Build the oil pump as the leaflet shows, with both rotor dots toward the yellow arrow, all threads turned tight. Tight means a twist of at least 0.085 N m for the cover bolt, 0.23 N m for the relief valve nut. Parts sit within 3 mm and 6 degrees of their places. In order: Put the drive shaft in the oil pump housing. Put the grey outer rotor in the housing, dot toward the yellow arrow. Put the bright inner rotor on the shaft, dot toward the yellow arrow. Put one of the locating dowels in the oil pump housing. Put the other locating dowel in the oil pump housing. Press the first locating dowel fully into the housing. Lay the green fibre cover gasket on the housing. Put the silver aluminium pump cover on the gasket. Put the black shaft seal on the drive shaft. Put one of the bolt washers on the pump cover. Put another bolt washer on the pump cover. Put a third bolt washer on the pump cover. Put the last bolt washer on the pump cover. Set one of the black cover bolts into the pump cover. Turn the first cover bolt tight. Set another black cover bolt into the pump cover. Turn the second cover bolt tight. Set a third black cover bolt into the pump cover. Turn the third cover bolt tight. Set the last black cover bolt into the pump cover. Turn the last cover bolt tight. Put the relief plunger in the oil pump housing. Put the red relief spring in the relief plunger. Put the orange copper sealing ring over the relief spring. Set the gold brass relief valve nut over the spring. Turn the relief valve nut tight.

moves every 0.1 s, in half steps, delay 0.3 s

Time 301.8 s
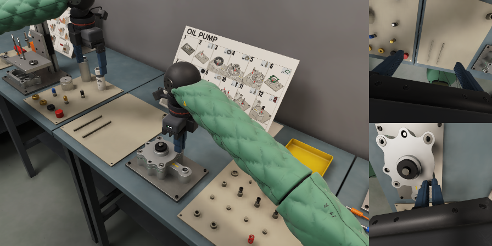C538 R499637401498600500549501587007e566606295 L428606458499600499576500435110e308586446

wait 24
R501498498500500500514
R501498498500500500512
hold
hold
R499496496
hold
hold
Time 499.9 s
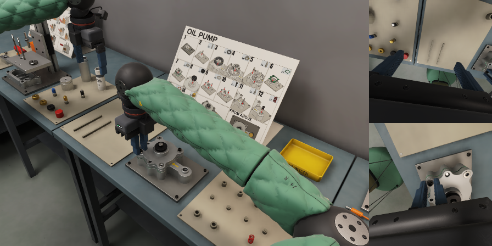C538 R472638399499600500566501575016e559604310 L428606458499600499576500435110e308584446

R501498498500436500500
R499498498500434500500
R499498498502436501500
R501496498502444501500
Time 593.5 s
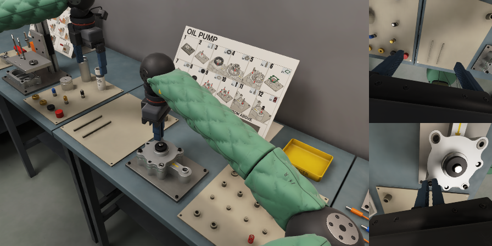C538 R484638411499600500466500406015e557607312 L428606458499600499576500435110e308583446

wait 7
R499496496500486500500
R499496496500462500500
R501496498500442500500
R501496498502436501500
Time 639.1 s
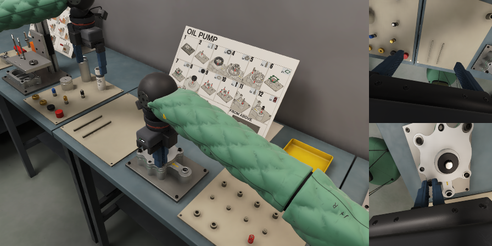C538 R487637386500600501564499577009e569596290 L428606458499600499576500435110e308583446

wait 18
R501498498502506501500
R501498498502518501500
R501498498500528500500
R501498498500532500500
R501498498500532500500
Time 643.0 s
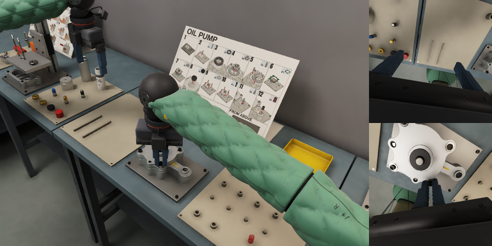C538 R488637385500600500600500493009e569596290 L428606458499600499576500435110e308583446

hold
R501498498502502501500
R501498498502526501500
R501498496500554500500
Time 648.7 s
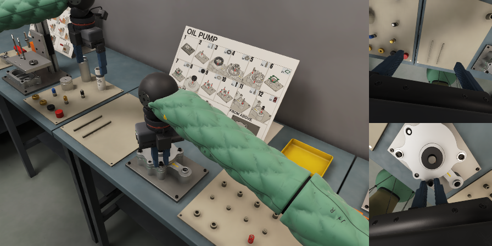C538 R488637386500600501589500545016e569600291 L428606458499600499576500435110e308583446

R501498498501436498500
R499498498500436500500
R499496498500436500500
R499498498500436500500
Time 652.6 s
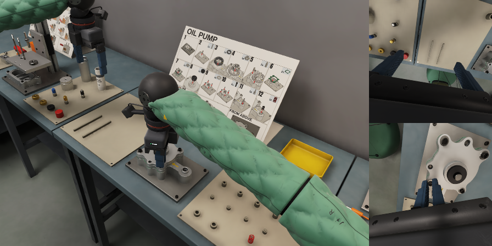C538 R487637386500600500520500598009e568601291 L428606458499600499576500435110e308583446

R501498498500584500500
R501496498500582500500
R501496498500584500500
R501496498502584501500
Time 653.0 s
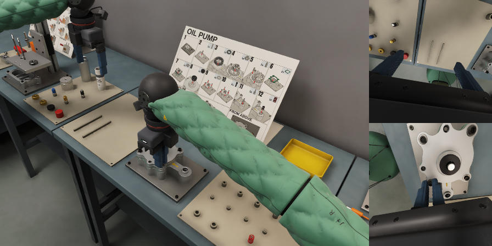C538 R487637386500600501568500573009e568601291 L428607458499600499576500435110e308583446

R501496498502582501500
R501496498500582500500
R501496498500582500500
R501496498500584500500
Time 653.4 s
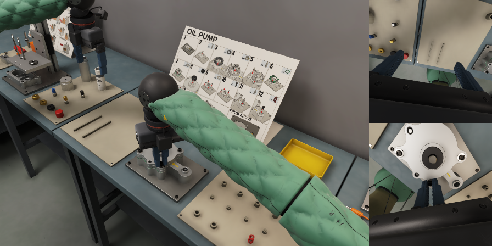C538 R488637386500600501598500521009e568602291 L428606458499600499576500435110e308583446

R501496498502584501500
R501496498500584500500
R501496498500584500500
R501496498500582500500
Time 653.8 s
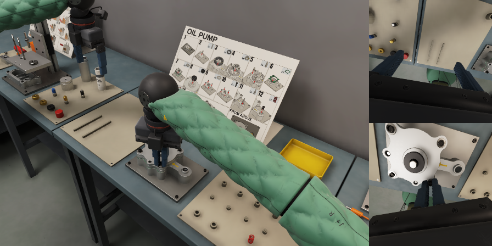C538 R488637385500600501593500463009e568602291 L428606458499600499576500435110e308583446

R501498498502584501500
R501498498502584501500
R501498498500584500500
R499498498500584500500
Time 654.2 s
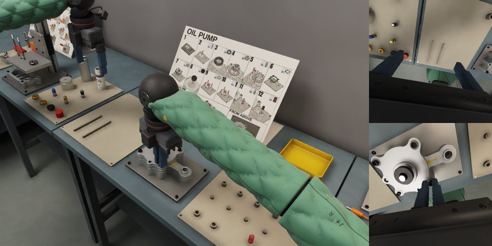C538 R488637384500600501556500417009e568602291 L428606458499600499576500435110e308583446

R499498498500584500500
R499496498500570500500
R501496498500536500500
hold
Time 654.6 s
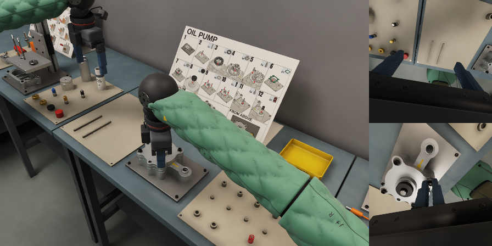C538 R487637384501600500499500400009e568602291 L428607458499600499576500435110e308583446

hold
R501498498500500500507
hold
hold
hold
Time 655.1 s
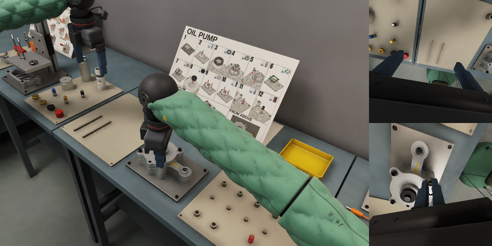C538 R487637384501600500483500401009e568602291 L428606458499600499576500435110e308583446

hold
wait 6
R499496496500488500500
R499496496500464500500
R501498498500444500500
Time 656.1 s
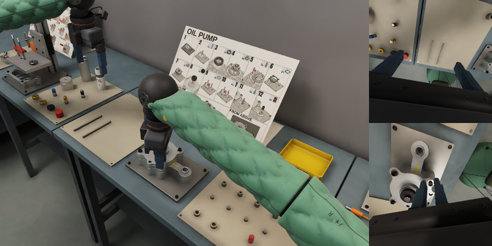C538 R487637384501600500483500401016e568602291 L428606458499600499576500435110e308583446

R501498498500436500500
R501498498500434500500
R499496498500436500500
R499498498500436500500
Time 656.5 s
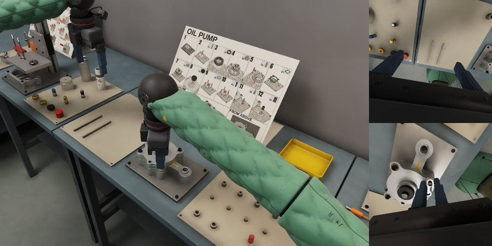C538 R488637384501600500511500401016e568603291 L428606458499600499576500435110e308583446

R501498498502436501500
R501498496502436501500
R501496496500434500500
R499496498501436498500
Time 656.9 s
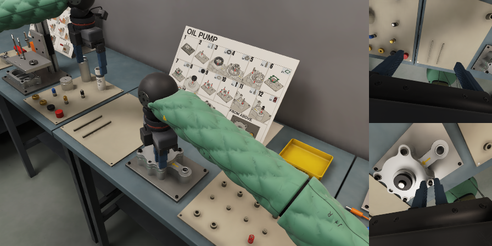C538 R488637384501600500554500416016e568603291 L428606458499600499576500435110e308583446

R500498500501436498500
R501498498500434500500
R501498496500436500500
R499496496500436500500
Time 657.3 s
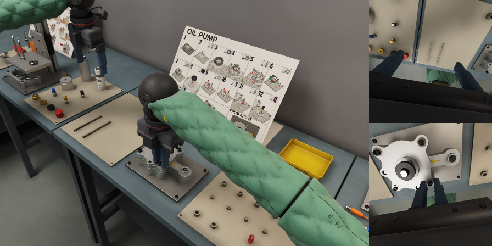C538 R488637385501600501586500449016e568603291 L428606458499600499576500435110e308583446

R499498498500436500500
R501498498500434500500
R501498498500434500500
R501496498500436500500
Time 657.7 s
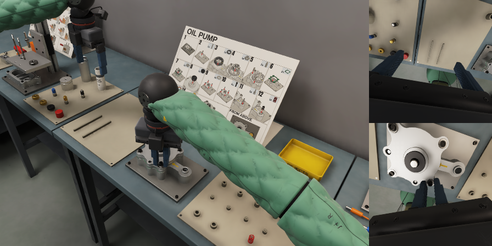C538 R488637385501600501600500493016e568604291 L428606458499600499576500435110e308583446

R501498498500436500500
R501498498500436500500
R501498496500436500500
R499496496500436500500
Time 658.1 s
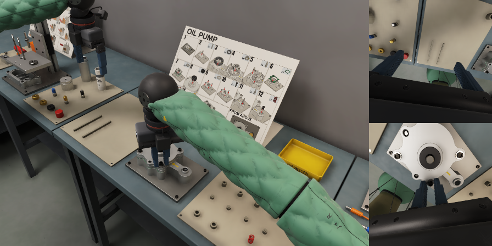C538 R488637386500600501592499539016e568604291 L428606458499600499576500435110e308583446

R499496498500436500500
R499496498500434500500
R501498498500436500500
R501498496500436500500
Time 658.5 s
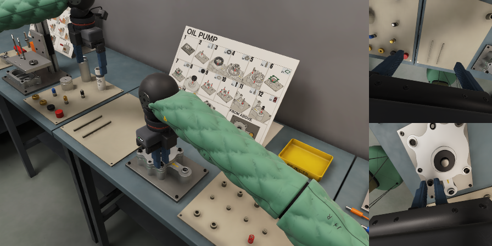C538 R487637386500600501565500576016e568605291 L428606458499600499576500435110e308583446

R501498498500448500500
R501496498500470500500
hold
hold
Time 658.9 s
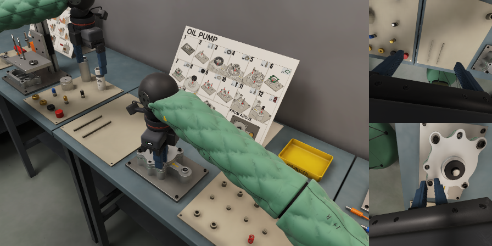C538 R487637386500600500524500597016e568605291 L428606458499600499576500435110e308583446

R499498498
hold
hold
hold
R501498498502500501497
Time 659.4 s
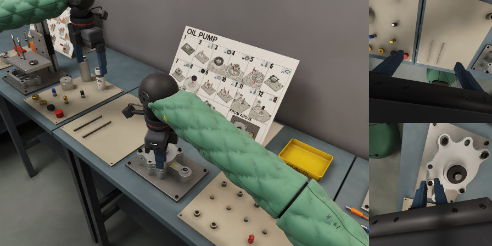C538 R487637386500600500517500599016e568605292 L428606458499600499576500435110e308583446

R501498498502500501497
hold
R499496496500500500497
hold
R501496498500500500497
hold
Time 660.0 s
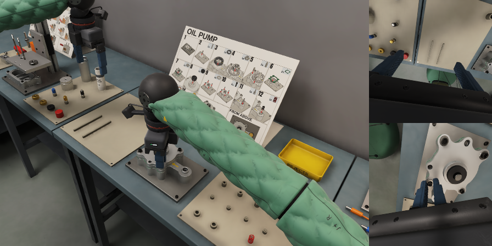C538 R487637386500600501517499599010e568605291 L428606458499600499576500435110e308583446

hold
hold
hold
hold
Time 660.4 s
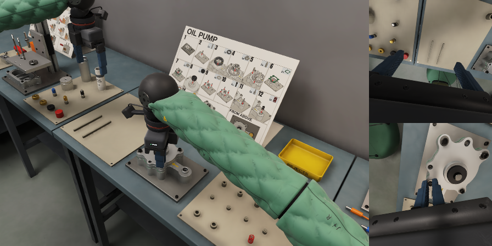C538 R487637386500600501517499599009e568605291 L428606458499600499576500435110e308583446

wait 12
R499498498500516500500
R499498498500546500500
R499498498500572500500
R501496498500584500500
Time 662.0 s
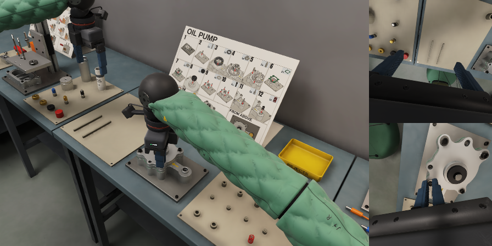C538 R487637386499600501517499598009e568605291 L428606458499600499576500435110e308583446

R501496498500584500500
R501496498500584500500
R501496498502584501500
R501496498502582501500
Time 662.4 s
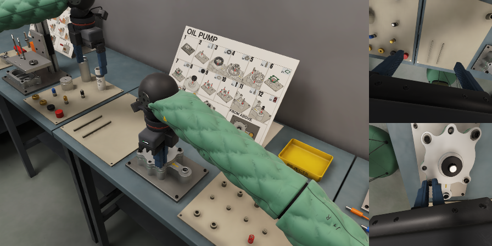C538 R487637386500600501563500578009e568605292 L428606458499600499576500435110e308583446

R501496498500582500500
R501496498500584500500
R499496498500584500500
R499496498502584501500
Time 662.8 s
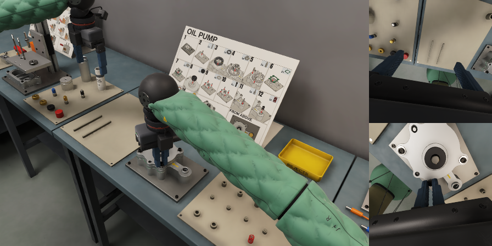C538 R488637386500600501596500529009e568606291 L428606458499600499576500435110e308583446

R501496498500582500500
R501496498500584500500
R501498498500584500500
R499498498502584501500
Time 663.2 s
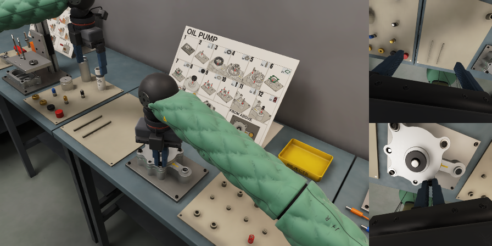C538 R488637385500600501595500470009e568606292 L428606458499600499576500435110e308583446

R499496498500584500500
R499496498500582500500
R501496498500584500500
R501496498502584501500
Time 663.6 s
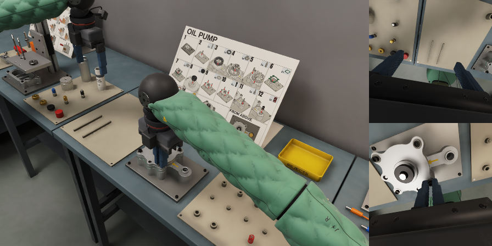C538 R488637385501600501562500422009e568607292 L428606458499600499576500435110e308583446

R501498498502584501500
R501498498500568500500
R501496498500536500500
hold
